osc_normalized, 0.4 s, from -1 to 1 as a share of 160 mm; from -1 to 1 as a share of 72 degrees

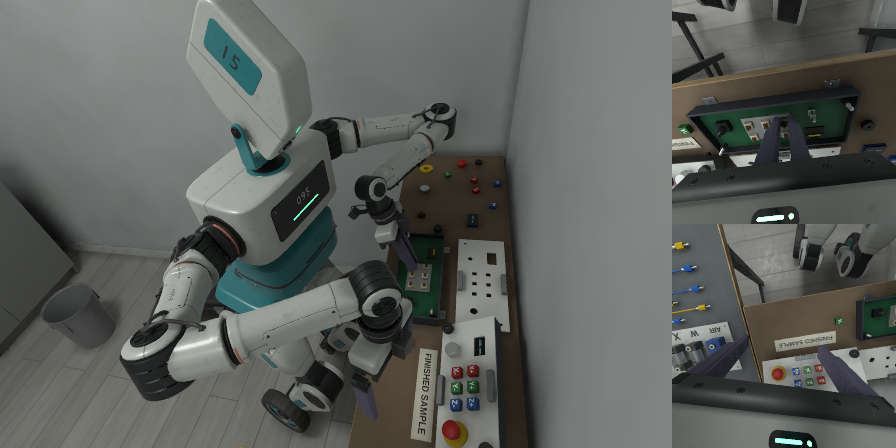R 466 -230 170, 0 0 -100, 0 100 0, 128. L 339 142 38, 35 6 -93, -30 95 -5, 15. Base. Camera 664 -516 868, -48 57 -67, 84 53 -16

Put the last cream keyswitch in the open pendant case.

[0.000, 0.000, 0.000, 0.000, 0.000, 0.000, -1.00, -0.012, -0.021, -0.006, -0.005, -0.001, 0.018, 0.88, 0.000, 0.000, 0.000]
